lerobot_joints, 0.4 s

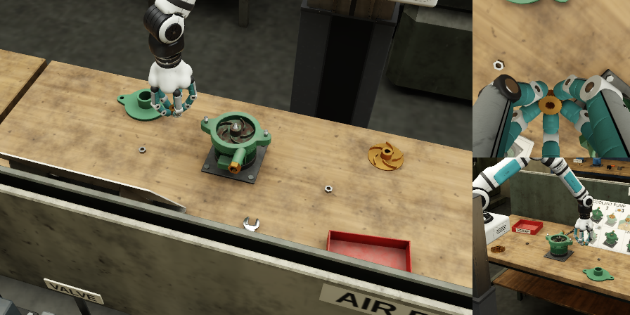R joints 38 50 91 0 39 -111, 514 -357 127, 0 0 -100, 30 95 0, 20, tips 0 -20 147, 18 -6 146, 10 14 146, -11 14 146, -18 -6 147. Torso joints 830. Base. Camera 1416 52 1090, -62 -17 -76, -27 96 1
{"j1.pos": 38.2, "j2.pos": 50.3, "j3.pos": 91.4, "j4.pos": 0.1, "j5.pos": 38.6, "j6.pos": -110.8, "grip.pos": 13, "thumb_x.pos": 0.0, "thumb_y.pos": -19.6, "thumb_z.pos": 147.0, "index_x.pos": 17.6, "index_y.pos": -6.2, "index_z.pos": 145.9, "middle_x.pos": 10.4, "middle_y.pos": 13.8, "middle_z.pos": 145.9, "ring_x.pos": -10.6, "ring_y.pos": 13.8, "ring_z.pos": 146.4, "little_x.pos": -17.8, "little_y.pos": -6.1, "little_z.pos": 147.3, "t1.pos": 830.0, "forward.pos": 0.0, "left.pos": 0.0, "turn_left.pos": 0.0}

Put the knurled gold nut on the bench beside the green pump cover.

{"j1.pos": 38.8, "j2.pos": 61.5, "j3.pos": 85.6, "j4.pos": -0.1, "j5.pos": 32.9, "j6.pos": -87.1, "grip.pos": 3, "thumb_x.pos": 0.0, "thumb_y.pos": -7.1, "thumb_z.pos": 140.6, "index_x.pos": 3.2, "index_y.pos": -3.1, "index_z.pos": 138.4, "middle_x.pos": 2.8, "middle_y.pos": 2.0, "middle_z.pos": 138.5, "ring_x.pos": -4.2, "ring_y.pos": 0.3, "ring_z.pos": 139.0, "little_x.pos": -1.3, "little_y.pos": -1.1, "little_z.pos": 137.8, "t1.pos": 830.1, "forward.pos": 0.0, "left.pos": 0.0, "turn_left.pos": 0.0}
